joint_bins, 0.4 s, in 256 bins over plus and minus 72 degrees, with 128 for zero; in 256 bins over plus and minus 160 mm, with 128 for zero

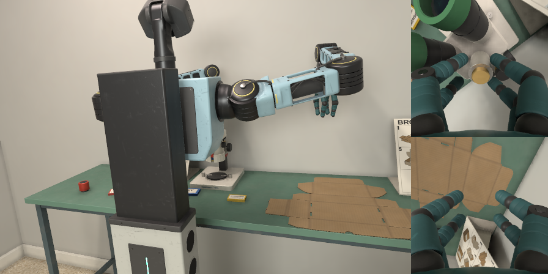R joints 133 76 -118 89 99 -104 -4, 440 -467 1099, 0 0 -100, 96 27 0, 40, tips 19 -28 131, 19 28 131, -19 28 131, -19 -28 131. L joints 96 10 -82 75 93 -100 -69, 498 -4 1061, 2 0 -100, 70 72 1, 27, tips 19 21 131, 19 -22 131, -19 -31 132, -19 20 131. Torso joints 702. Base. Camera -748 -400 1262, 92 33 -20, 32 -94 -7

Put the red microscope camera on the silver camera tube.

128 128 128 128 128 128 128 91 128 128 128 128 128 128 128 128 128 128 128 128 130 127 130 126 129 125 128 55 128 128 128 128 128 128 128 136 128 128 128 128 128 128 128 128
